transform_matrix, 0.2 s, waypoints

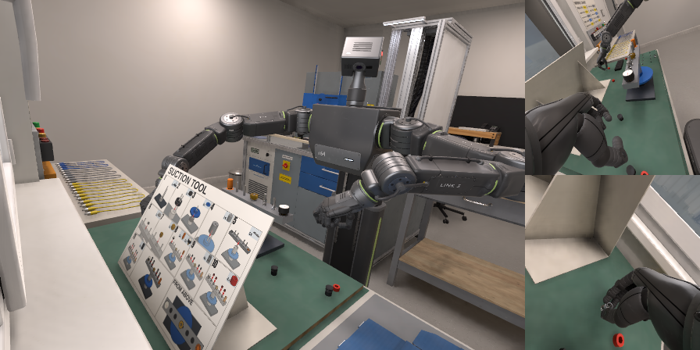R 690 -274 855, 1 0 -100, 96 29 1, 7, tips 12 28 105, 20 47 105, 5 48 105, -8 34 53, -18 33 48. L 440 211 982, -21 -15 -96, -57 82 0, 17, tips 14 -19 90, 14 -60 92, 5 -37 62, -8 -34 55, -18 -33 50. Base. Camera 998 533 1273, -66 -70 -27, -74 67 8
right matrix: -0.292 0.956 0.006 0.690 0.956 0.292 -0.002 -0.274 -0.003 0.005 -1.000 0.855; gripper: 0.007; thumb: 0.012 0.028 0.105; index: 0.020 0.047 0.105; middle: 0.005 0.048 0.105; ring: -0.008 0.034 0.053; little: -0.018 0.033 0.048
left matrix: -0.791 -0.574 -0.213 0.440 -0.553 0.819 -0.155 0.211 0.263 -0.004 -0.965 0.982; gripper: 0.017; thumb: 0.014 -0.019 0.090; index: 0.014 -0.060 0.092; middle: 0.005 -0.037 0.062; ring: -0.008 -0.034 0.055; little: -0.018 -0.033 0.050
base: 0.000 0.000 0.000

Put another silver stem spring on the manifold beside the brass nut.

right matrix: -0.293 0.956 0.004 0.689 0.956 0.293 -0.001 -0.274 -0.002 0.003 -1.000 0.862; gripper: 0.000; thumb: 0.013 0.031 0.104; index: 0.019 0.045 0.105; middle: 0.005 0.047 0.105; ring: -0.009 0.034 0.052
left matrix: -0.790 -0.574 -0.213 0.441 -0.553 0.819 -0.154 0.211 0.263 -0.004 -0.965 0.982; thumb: 0.013 -0.019 0.091
